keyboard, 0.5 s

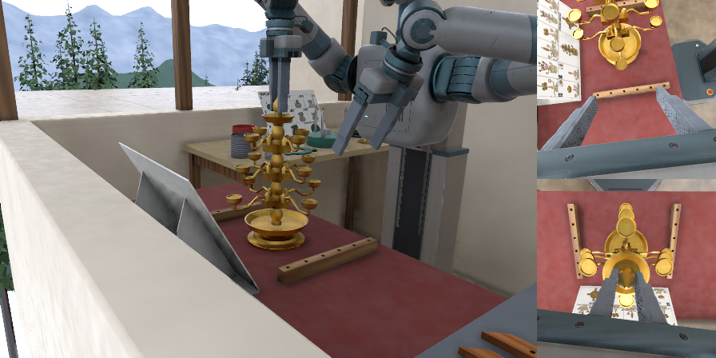R 27 106 1068, 0 100 -1, 46 0 -89, 27. L 186 161 862, -28 87 40, 81 0 58, 99. Base. Camera 463, 0 26 96, 100 -1 0

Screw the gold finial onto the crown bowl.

R> w1 e58 x4
